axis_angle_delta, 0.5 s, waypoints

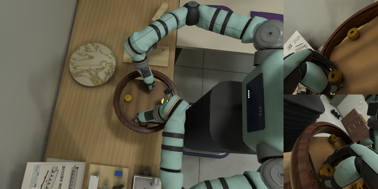R 473 -87 990, 0 0 -100, -50 87 0, 22, tips 12 22 104, 21 56 106, 6 56 105. L 470 69 990, 0 0 -100, -95 -31 0, 22, tips 13 -22 104, 20 -56 105, 5 -57 105. Base. Camera 484 191 1841, 1 -25 -97, -99 -11 2

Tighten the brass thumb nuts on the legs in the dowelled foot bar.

right position: 0.0 -0.1 0.0; rotation: -0.01 0.01 -1.00 37.6; gripper: 0.7; thumb: 0.1 1.4 -0.4; index: -0.2 -1.0 -0.3; middle: -0.1 -0.8 -0.3
left position: 0.0 0.1 0.0; rotation: 0.00 0.01 -1.00 37.2; gripper: 0.7; thumb: 0.0 -1.0 -0.2; index: -0.1 0.6 -0.1; middle: 0.0 0.5 -0.1
